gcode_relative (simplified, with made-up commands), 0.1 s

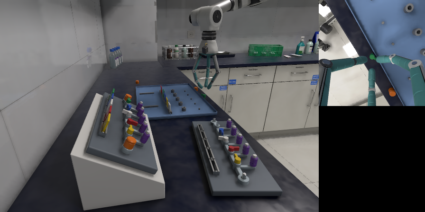R 308 -513 66, 0 0 -100, 21 -98 0, 22, tips 0 -18 199, 15 9 199, -15 9 199. Base. Camera 883 165 326, -41 -83 -38, -89 45 -2

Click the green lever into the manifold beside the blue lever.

G91 G1 X0.0 Y0.0 Z0.0 A0.0 B0.0 C0.0 S22.9
